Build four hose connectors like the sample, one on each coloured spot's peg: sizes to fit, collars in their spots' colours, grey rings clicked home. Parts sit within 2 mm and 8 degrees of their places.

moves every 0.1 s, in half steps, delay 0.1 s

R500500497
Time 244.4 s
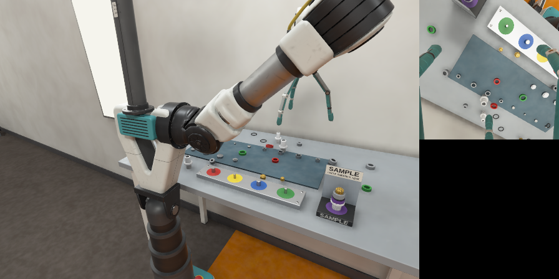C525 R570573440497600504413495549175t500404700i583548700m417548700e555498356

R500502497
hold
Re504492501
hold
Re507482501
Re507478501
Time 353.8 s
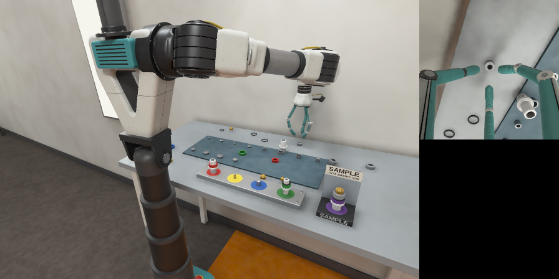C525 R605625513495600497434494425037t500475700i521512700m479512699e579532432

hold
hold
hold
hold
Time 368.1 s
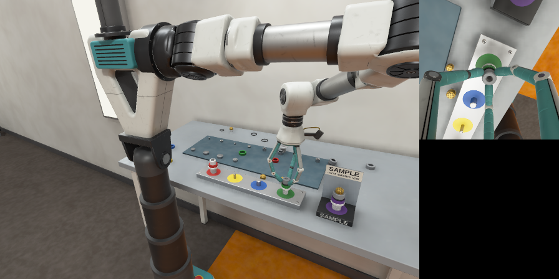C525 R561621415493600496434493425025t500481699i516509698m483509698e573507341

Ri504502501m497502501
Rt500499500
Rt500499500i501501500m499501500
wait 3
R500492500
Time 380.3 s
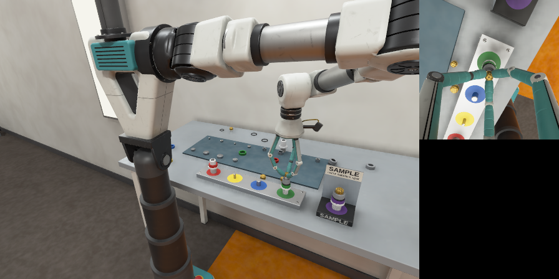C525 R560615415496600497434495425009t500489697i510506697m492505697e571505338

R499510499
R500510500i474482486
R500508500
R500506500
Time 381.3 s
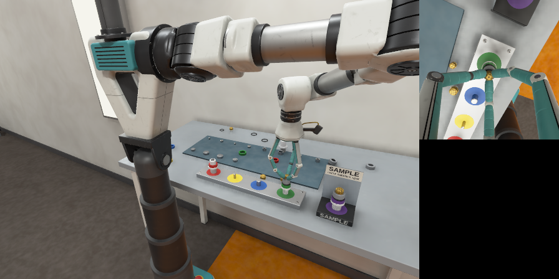C525 R560617415496600497434495425009t500488697i510505697m492505697e572506339

Rt500499500i501501500m499501500
Rt500499500i501501500m499501500
Rt500498500i501501500m499501500
Rt500495500i505503500m494504500
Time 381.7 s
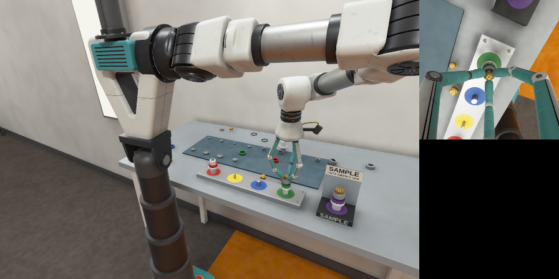C525 R560617415496600497434495425014t500486698i512507698m490506698e572506339

Rt500493501i506503501m493504501
Ri505503501m493504501
Rt500497501i503502501m496502501
Rt500499501m498501501
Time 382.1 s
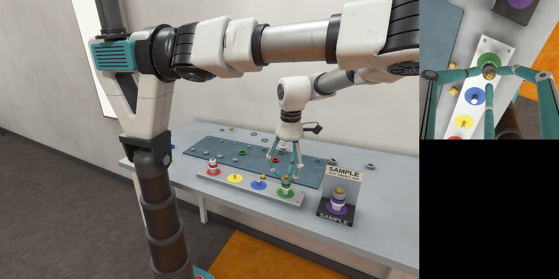C525 R560617415496600497434495425029t500479699i518510699m482510699e572506339

hold
R500500497
hold
hold
R499500499
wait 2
R499490499500502500500t500494500i505503500m495503500
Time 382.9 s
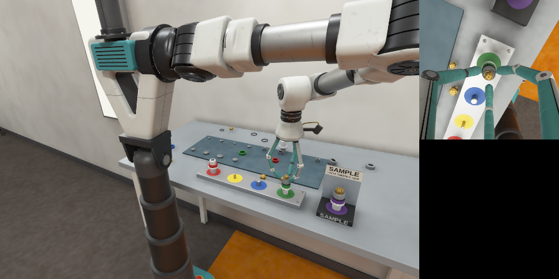C525 R560617415496600497434495425031t500478699i519511699m481511699e572506339

R500480500i506503500
R502464504500504500500t500495500
R505456515m498501500
R512460543500504500500
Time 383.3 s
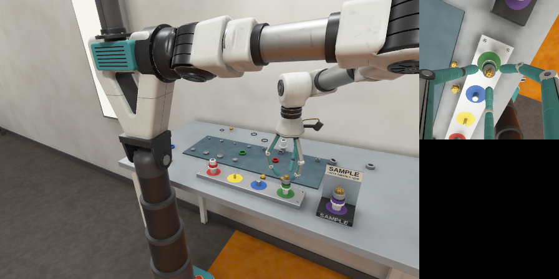C525 R560613415496600497433495426043t500472700i524514699m476514699e571505338

R517472573500504500500
R523486600500504500500
R523496614500506500500
R525500621e556546614
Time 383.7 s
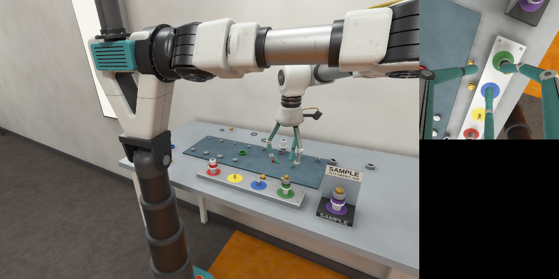C525 R563609427495600498432495427044t500472700i525514699m475514700e576509345

R525502621500506500500e549542615
R526502622501506499500e542538617
R526506619501506499500
R525502621501506499500
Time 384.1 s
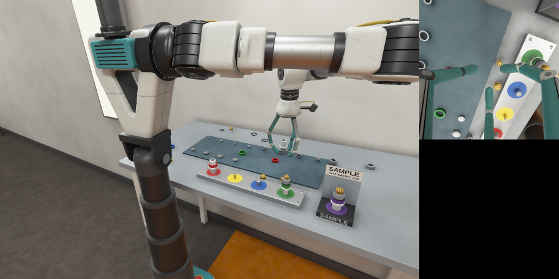C525 R568609446495600497429495430044t500472700i525514699m475514700e584516363

R525498618501506499500
R525498618501506499500
R526500616501506499500
R528504618501506499500
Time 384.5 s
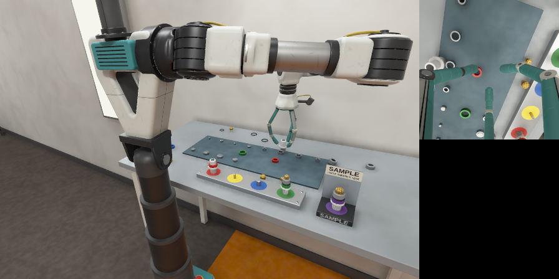C525 R572609465495600497427495432044t500472700i525514699m475514700e588521381

R528508618
R530520609501504499500
R530530598501504499500
R526534581501506499500
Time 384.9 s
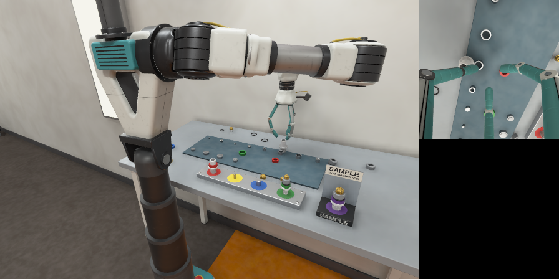C525 R577611484495600497425495434044t500472700i525514699m475514700e588525399

R520530564
R515524546501504499500
R510516528
R506510514
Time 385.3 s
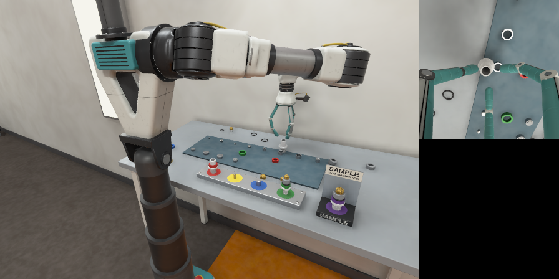C525 R580616494495600497423495436044t500472700i525514699m475514700e587529410

hold
hold
hold
R500504497t500503500i498499500m502499500
R500510497t500503499i497499499m504498499
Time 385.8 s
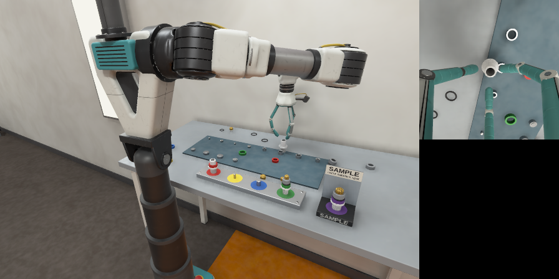C525 R580617496496600498423495436044t500472700i525514699m475514700e586529412

R498518496t500512497i485492496m515491496
R498524496t500502500i498499500m502499500e497504503
R498534493t500507499i493496499m508495498e497506503
R500540494t500495502i506503503m494504502
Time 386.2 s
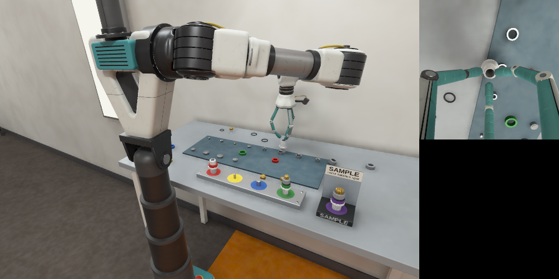C525 R580619496496600498423495436027t500479698i517510698m484509698e586530412

R498540496
R499534499501502501500
R500524497t500499500i502501500
R500516497
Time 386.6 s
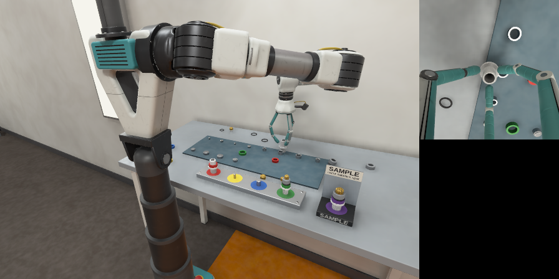C525 R580625495495600498423495436035t500476700i521512700m480512699e585531413

Rm499500500
R500504497
hold
Rt500505500i496498500m504498500
hold
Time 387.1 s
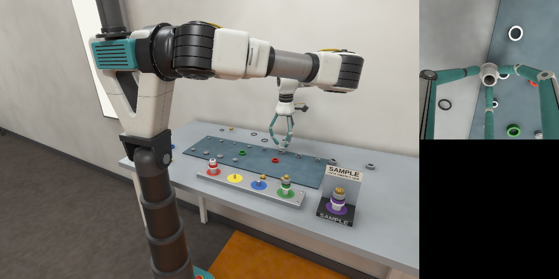C525 R580627495495600498423495437036t500476699i521512699m479512699e585532413

Rt500505500i496498500m504498500
Rt500505500i496498500m504498500
Ri496498500m504498500
Rt500505498i493496498m506496498
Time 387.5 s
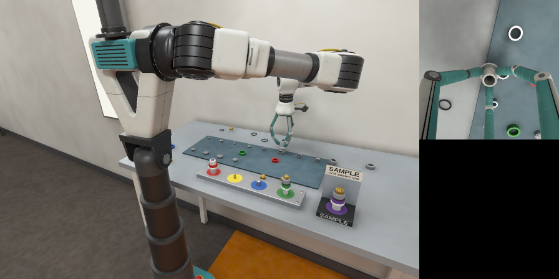C525 R580627495495600498423495437025t500482699i517510699m484510699e585532413

Rt500512495i484490493m515491494
Rt500517493i478486490m521488491
Rt500515495i480488491m519489492
Ri479487491m520489492
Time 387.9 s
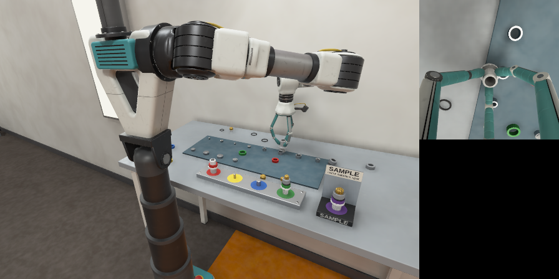C525 R580627495495600498423495437019t500485698i514509699m486508699e585532413

hold
Rt500511497i483488493m517492494
Ri484489493m516492494
hold
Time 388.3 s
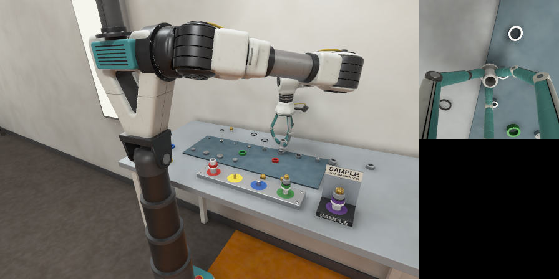C525 R580627495495600498423495437019t500485698i514509699m486508699e585532413

Rm516493494
hold
hold
hold
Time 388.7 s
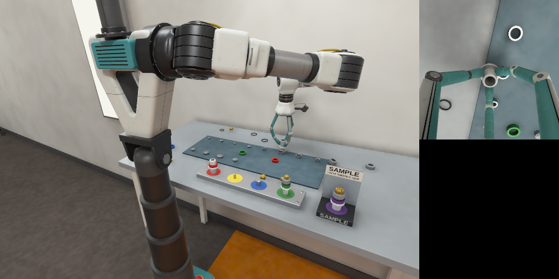C525 R580627495495600498423495437019t500485698i515509699m486508699e585532413

hold
hold
R501500496
Rt500510497i484490494m515492495
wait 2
R500492497
R500480497m514493495
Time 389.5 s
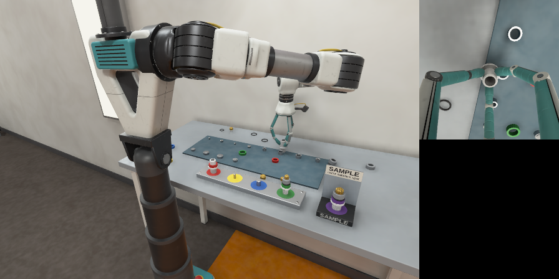C525 R580627495495600498423495437019t500485698i515509699m486508699e585532412

R500462497500498500500i484491494
R497448494
R486442477
R474444452500498500500
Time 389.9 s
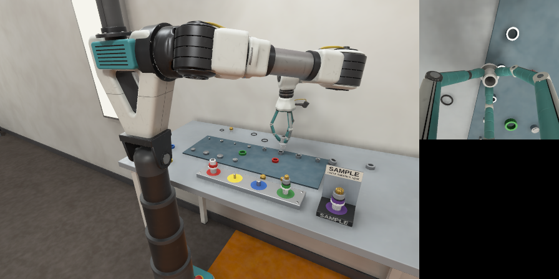C525 R580621495495600498423495436019t500485698i515509699m486508699e586531412

R459458427499496501500
R445476409
R439490401499496501500
R438496399499496501500
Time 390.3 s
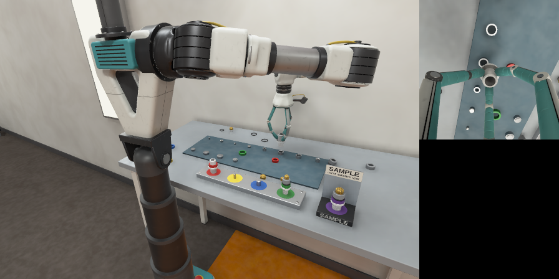C525 R573614484495600498424495435019t500485698i515509699m486508699e588527403

R439496398499496501500t500511497i483489493m517492494
R439496395497496503500
R438498394497496503500
R438500394497494503500m516493494e497480429
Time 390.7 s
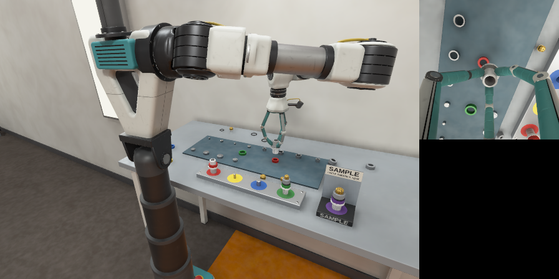C525 R563614468495600498426495433019t500485699i515508699m487508699e588525390

R438502394e493478434
R438502396499496501500
R438502396499496501500i483491493m514493494
R439504398499496501500
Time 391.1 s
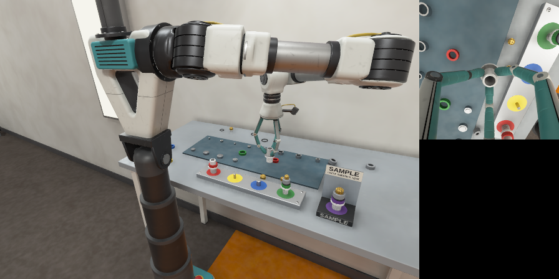C525 R555614453495600497427494432019t500485699i515508699m487508699e587522378

R442506401497496503500
R445508409
R454512423499496501500
R463516436i483489493m516493494
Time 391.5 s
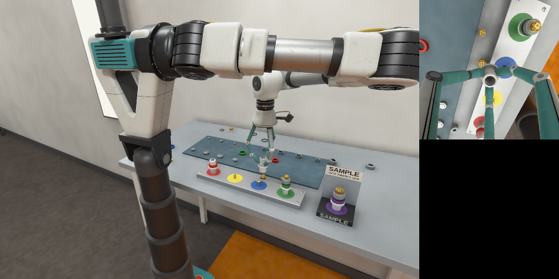C525 R544615436494600496429493430019t500485699i515509699m487508698e585519367

R474516454
R483512468499500501500
hold
hold
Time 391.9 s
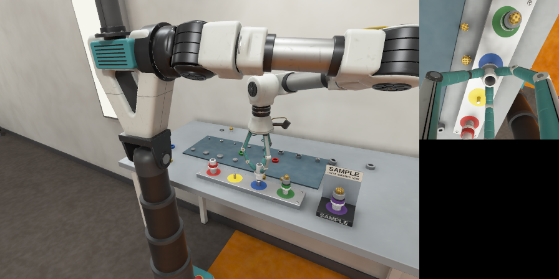C525 R540617429494600496430493429019t500485699i515508699m487508698e584518362

hold
hold
R500502497
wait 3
R499502499
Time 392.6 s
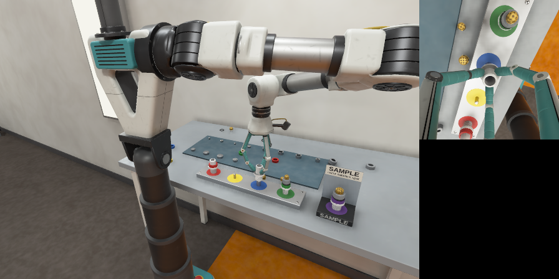C525 R540617428493600495429492430019t500485699i515508699m487508698e583518362

R499504499
R499506499
R499508499i482491493m515492494
R499510499
R499512499
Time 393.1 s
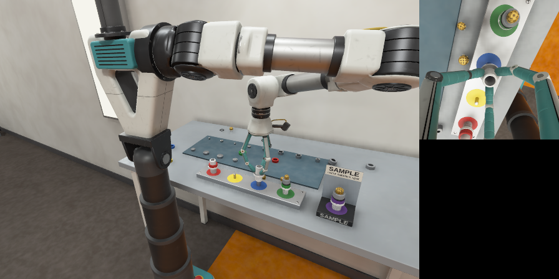C525 R540618429493600495429492430019t500485699i515509699m487508698e584518362

R500514500
R500518500
R501518499t500509497i485491494m513494495
R501518499
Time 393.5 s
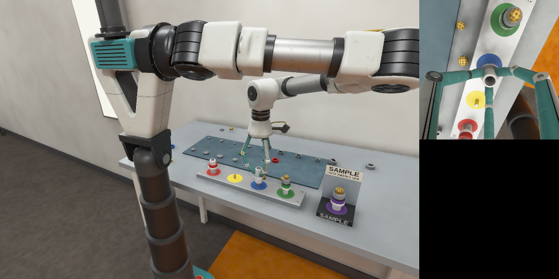C525 R539620429493600495429492430019t500485699i515509699m486508698e584519363

R501516499
R499514499i485490494m514494495
R499512499
hold
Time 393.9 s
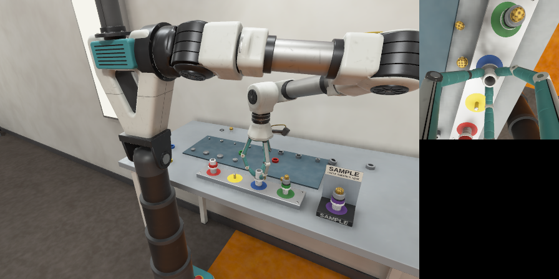C525 R540623429493600495429492430019t500485699i515509699m486508698e584520364

hold
hold
R500502497
hold
hold
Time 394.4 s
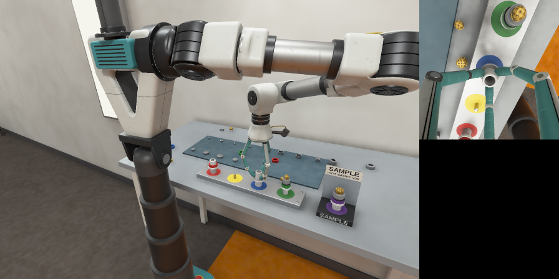C525 R540624429493600495429492430020t500485699i515508699m487508698e584521364

Rt500505499i492495497m507497498
Rt500501500i500500501m500500501
R500502497t500499500i501500500m499500500
Rt500498500i501501500m499501500
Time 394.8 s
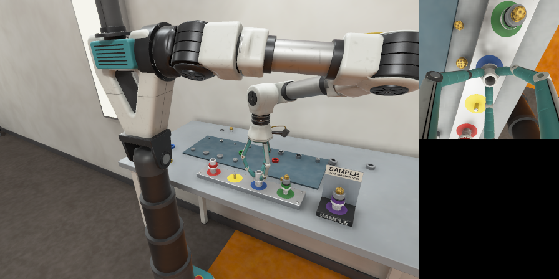C525 R540624429493600495429492430022t500484699i516509700m485509699e584520364

Rt500498499i501501499m498501499
Rt500497500i502501500
Rt500492500i506503500m493504500
Rt500492501i506503500
Rm495503501
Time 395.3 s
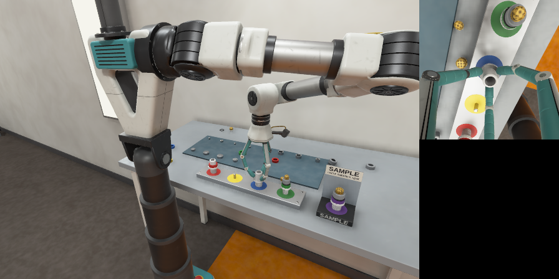C525 R540624429493600495429492430030t500479699i519511699m482511699e584520364

hold
R500496500t500499500m499501500
R500486500m499500500
R500470500
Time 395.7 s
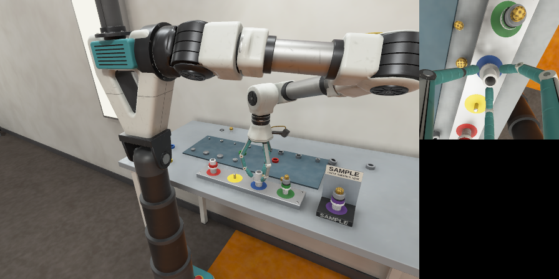C525 R540624429493600495429492430041t500473699i523513699m477514699e584520364

R500452497
R501436501
R507422510
R511422518
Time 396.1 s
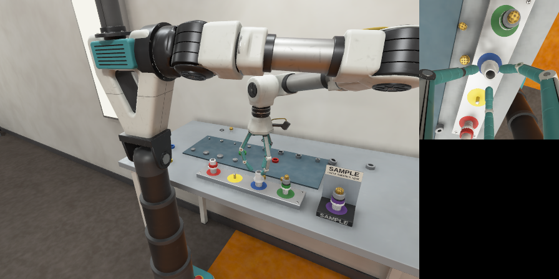C525 R540616429493600496429492430041t500473699i523513699m477513699e584518362

R514430523
R512446522
R511462518
R507476510
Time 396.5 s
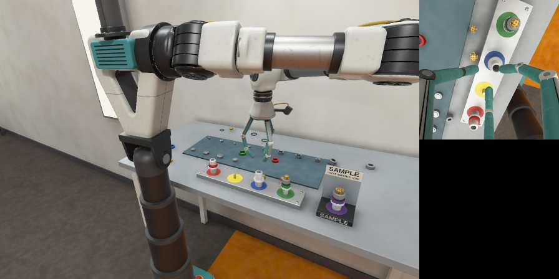C525 R542605433493600495429492430041t500473699i523513699m477513699e584516362

hold
hold
hold
hold
B498501504
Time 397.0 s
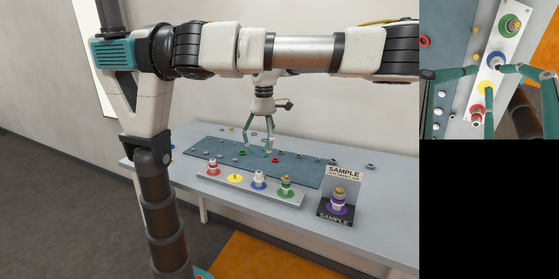C525 R543603434493600495429492430041t500473699i523513699m477513699e584516362

B492503516
B484507532
B476510547
B470513558
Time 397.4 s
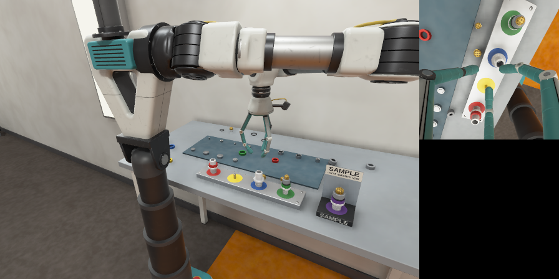C525 R540603436493600495433492426041t500473699i523513699m477513699e583516367

B466514566
B465513568
B467511566
B471510558
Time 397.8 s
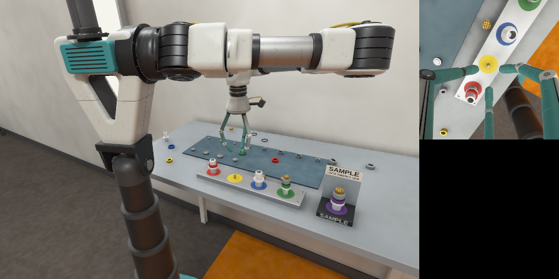C525 R521603444495600494448492415041t500473699i523513699m477513699e578516384

B477509545
R499502498 B484507530
B493504514
hold
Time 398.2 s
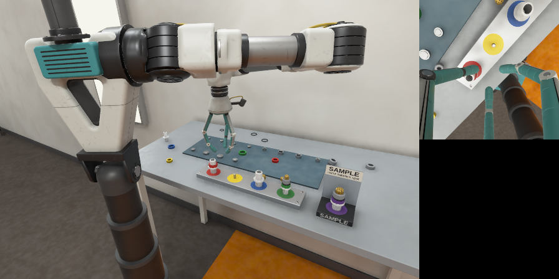C525 R508603446496600493461492408041t500473699i523513699m477513699e573516395

hold
hold
hold
hold
